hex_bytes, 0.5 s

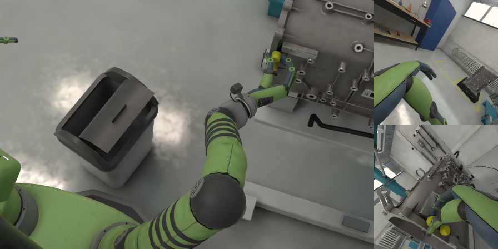R 239 1387 727, 21 21 95, 98 0 -21, 27, tips 15 15 146, 24 58 145, 6 57 144. L -557 1552 923, 62 47 63, 72 -2 -69, 118, tips 15 27 141, 23 -110 144, 6 -110 144. Camera 2358, 0 93 36, 100 0 0

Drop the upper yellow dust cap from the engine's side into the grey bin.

8007FF801800800800F0280893A8047DA7567B17F779D7CB800800800800800800000800800800800800800800800800
